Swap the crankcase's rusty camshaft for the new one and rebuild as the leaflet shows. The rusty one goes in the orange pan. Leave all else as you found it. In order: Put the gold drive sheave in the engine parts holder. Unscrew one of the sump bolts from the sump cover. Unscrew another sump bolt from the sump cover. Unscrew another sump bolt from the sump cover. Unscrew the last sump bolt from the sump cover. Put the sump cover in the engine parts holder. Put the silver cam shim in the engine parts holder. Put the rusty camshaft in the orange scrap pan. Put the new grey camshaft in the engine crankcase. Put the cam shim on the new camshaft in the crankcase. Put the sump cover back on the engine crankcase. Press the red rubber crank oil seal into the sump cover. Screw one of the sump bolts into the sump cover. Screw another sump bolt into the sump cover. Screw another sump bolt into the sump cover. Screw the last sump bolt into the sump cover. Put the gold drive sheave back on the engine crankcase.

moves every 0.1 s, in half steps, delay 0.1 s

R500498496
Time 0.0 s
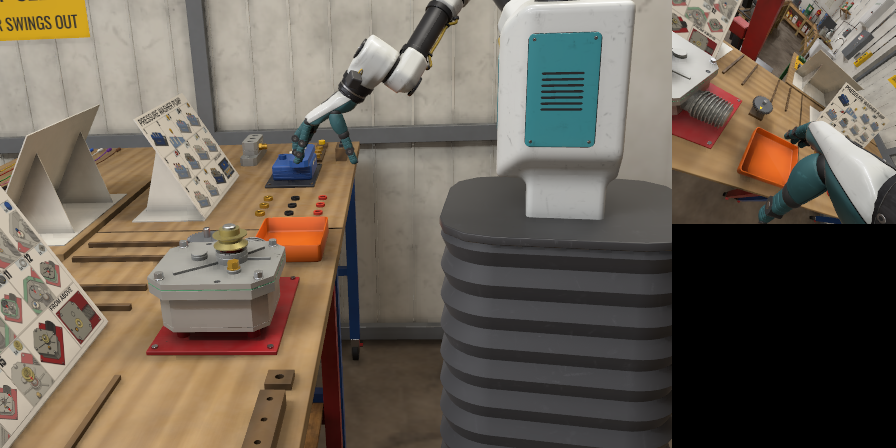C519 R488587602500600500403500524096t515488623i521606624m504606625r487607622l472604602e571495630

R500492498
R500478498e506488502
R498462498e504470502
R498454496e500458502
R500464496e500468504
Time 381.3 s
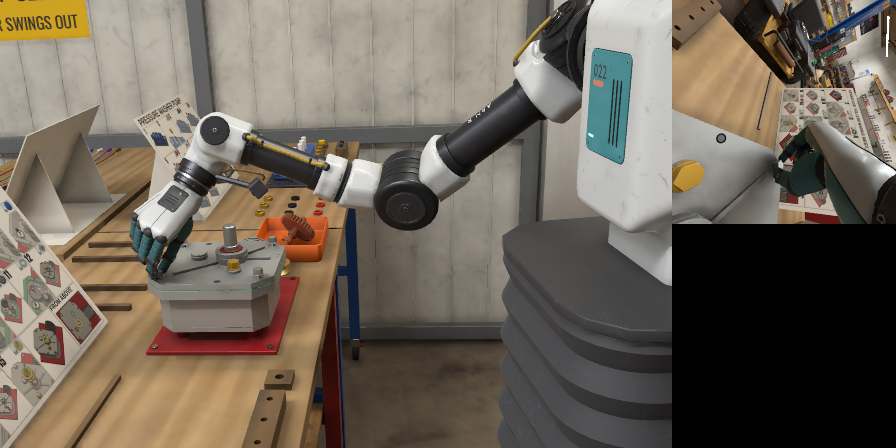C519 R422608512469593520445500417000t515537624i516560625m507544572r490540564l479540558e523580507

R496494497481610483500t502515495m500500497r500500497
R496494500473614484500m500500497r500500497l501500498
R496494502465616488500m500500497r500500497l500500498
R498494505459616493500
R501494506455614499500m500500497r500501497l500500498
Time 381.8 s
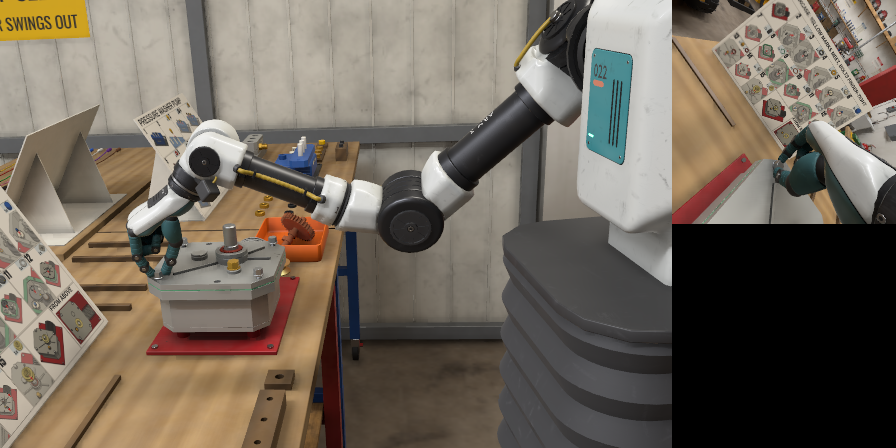C519 R422608512499600510400499496000t515537624i516559625m507544568r491540560l479540554e521583496

R503494507456612510500
R507496505459612517500m500500497l500501498
R510496502466612525500t502516494m500500497r499501498
R511498499472614529500
R509498496480616527500
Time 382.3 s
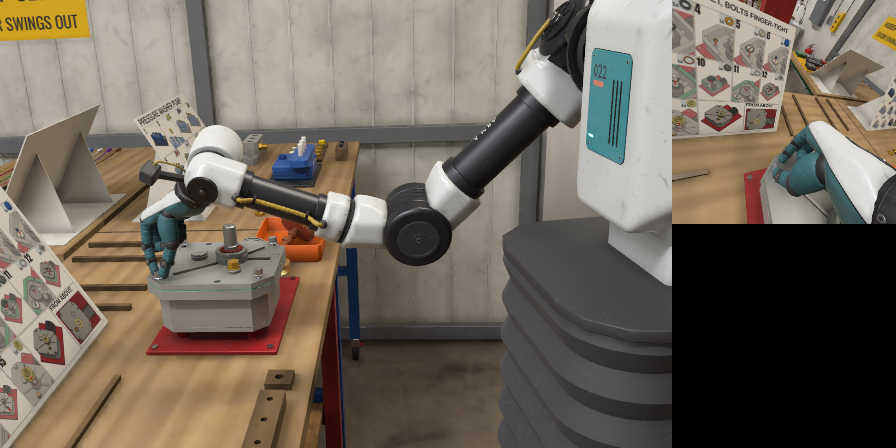C519 R422608512483597485431499573001t516536624i516559625m507544564r490541557l479541552e523586491

R508498494488616526500i502486495m500501499r500502499l500501499
R505496491496612520500
R503496492501604511500
R501496493502588504500
R500494496501566502500
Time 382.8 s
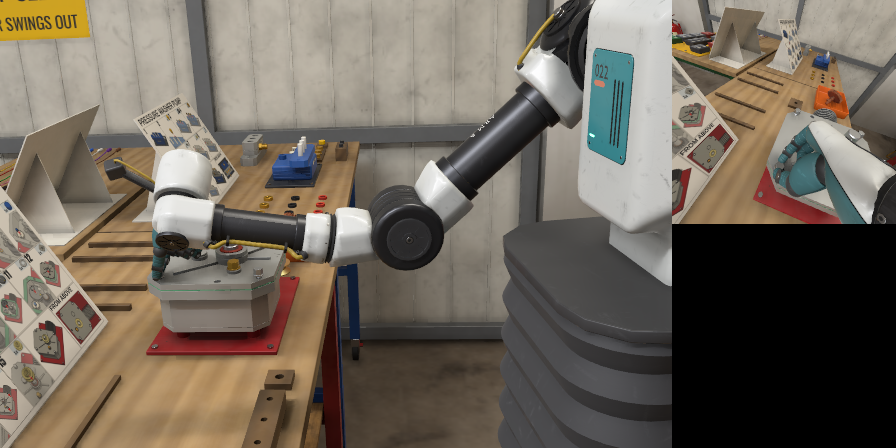C519 R422608511461592509522500597001t515536624i516559625m507545563r490543556l478542551e514578475

R501494497500540500500
R502494499500518500500
hold
hold
hold
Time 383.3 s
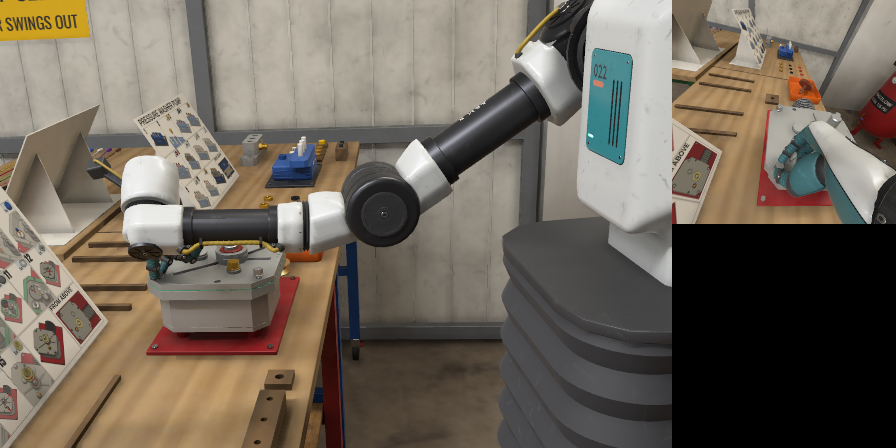C519 R422608511464592516540499592001t514536624i516559625m507545563r490543556l478542551e509572473

Rt502508498i501493498
Rt500499500i500501500
R503496501500492500500t500498500i500502500
R503496501501478502500t500496500i499504500
R505498502500454500500i500504500
R506498504500430500500t501498500i500502500
R504498505499408494500t501497500i500501500m500500502r500499502l500499501
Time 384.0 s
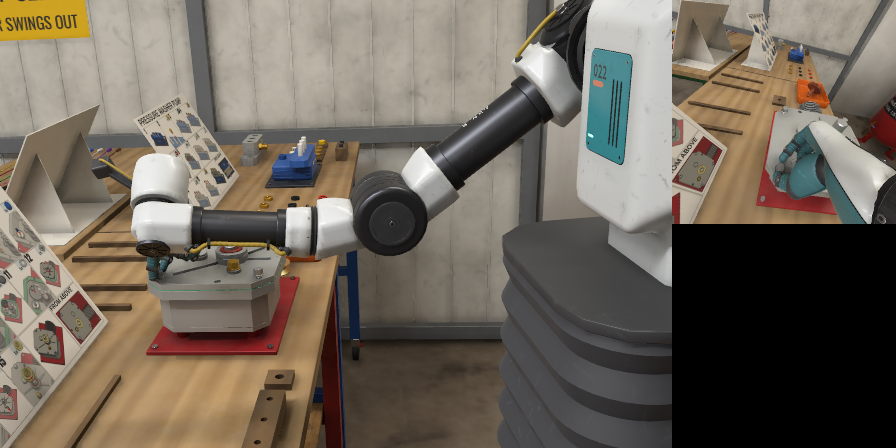C519 R422608512461592508520500598008t514531624i515563625m507545563r490543556l478542551e516581476

R501496506501394488500i500501500m500498507r500498506l501498505
R495494504506388480500m500499504r500499505l500499504
R495492503513386476500m499499506r500499503l500499503
R494492496523386474500m499501504r500498504l500500502
R495494494530386475500i499501500
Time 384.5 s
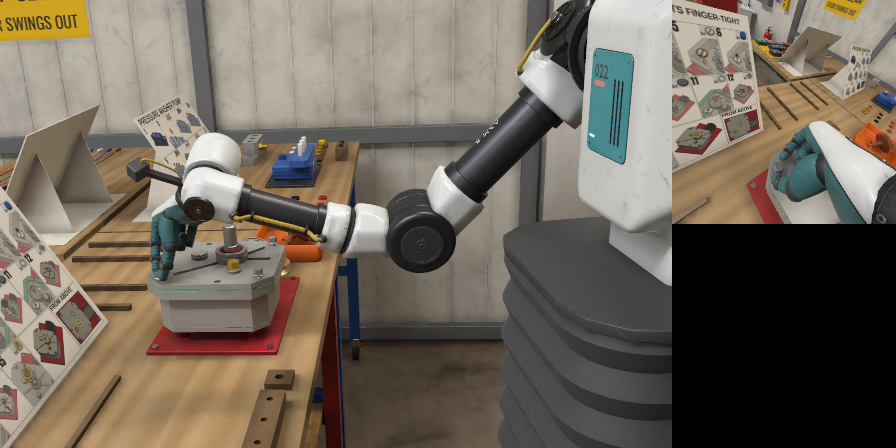C519 R422608512477596485444500583010t514529624i516565625m507544568r490541561l478540555e523587488

R496494491538386477500m500500502l501500502
R498494492543388484500m500500502r500500502
R503496492545388492500l500500502
R505496493545386501500m500500502r500501501
R508498494540388510500
